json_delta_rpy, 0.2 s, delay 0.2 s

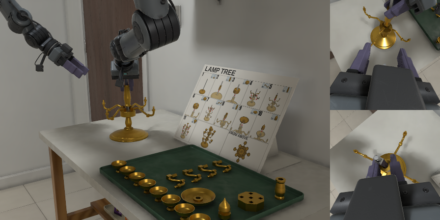R 418 183 193, 47 48 -74, 72 -69 1, 24. L 317 316 248, 47 -61 -64, -79 -61 0, 60. Base. Camera -497 -855 450, 71 66 -25, 67 -74 -2

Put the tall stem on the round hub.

{"right": {"position": {"x": -0.5, "y": -0.9, "z": -3.8}, "grip": 0.00}}
